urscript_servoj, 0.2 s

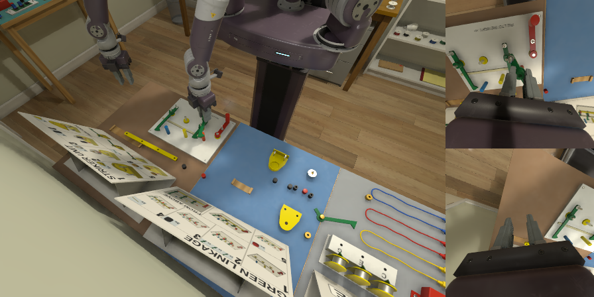R joints 46 67 -15 106 0 22 -77, 358 -496 140, 0 1 -100, -52 85 0, 30. L joints -47 50 22 87 -1 22 29, 340 -114 126, 0 1 -100, 32 95 1, 19. Torso joints 847. Base. Camera 742 232 727, -44 -30 -85, -53 85 -3
servoj([0.7997, 1.1674, -0.2631, 1.8526, 0.0066, 0.3865, -1.3525]) # right
rq_move(173) # right
servoj([-0.8258, 0.8663, 0.3831, 1.5227, -0.0109, 0.3777, 0.5119]) # left
rq_move(204) # left
set_torso([0.847])
set_base([0.000, 0.000, 0.0000])

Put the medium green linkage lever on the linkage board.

servoj([0.7997, 1.1677, -0.2632, 1.8520, 0.0077, 0.3877, -1.3537]) # right
servoj([-0.8936, 0.9600, 0.3364, 1.3992, -0.0040, 0.4433, 0.4160]) # left
rq_move(255) # left
